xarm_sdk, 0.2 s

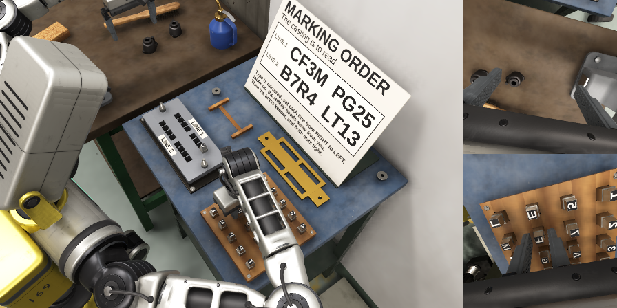R 347 -224 32, 0 0 -100, 97 -24 0, 25. L 518 323 164, 0 0 -100, -97 23 0, 110. Base. Camera 52 -487 912, 38 37 -85, 67 -74 -2
right.set_servo_cartesian([347.0, -224.5, 32.0, -179.9, -0.2, 76.2])
right.set_gripper_position(191)
left.set_servo_cartesian([518.2, 322.5, 163.8, -180.0, -0.1, -103.6])
left.set_gripper_position(850)
base.move(0.0, 0.0, 0.0)

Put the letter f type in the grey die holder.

right.set_servo_cartesian([346.7, -224.5, 29.5, -179.9, -0.2, 76.3])
left.set_servo_cartesian([518.2, 322.6, 163.9, -179.9, -0.1, -103.6])
base.move(-0.2, -0.1, 0.0)
